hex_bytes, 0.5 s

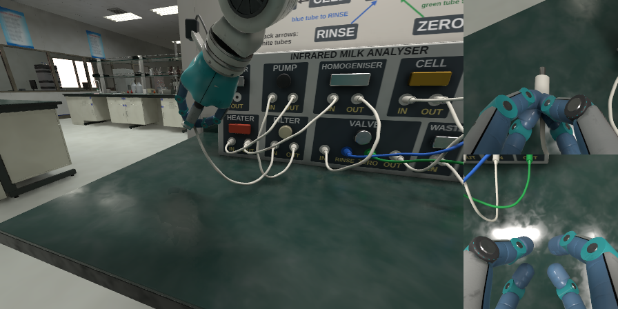R 469 -28 138, 18 82 54, 49 40 -77, 22, tips 0 -18 123, 18 0 123, 0 18 123, -18 0 123. L -71 51 348, -47 68 57, 24 -52 82, 0, tips 0 3 122, 6 0 124, 0 -9 122, -10 0 123. Base. Head 19 19. Camera 197, 0 33 95, 100 0 0

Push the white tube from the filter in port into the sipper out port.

800800800800800800D228008008008008008008008008008008008007ED9BD7B75BA641A7AFFF800800800800800800800800800800800800800800800800800
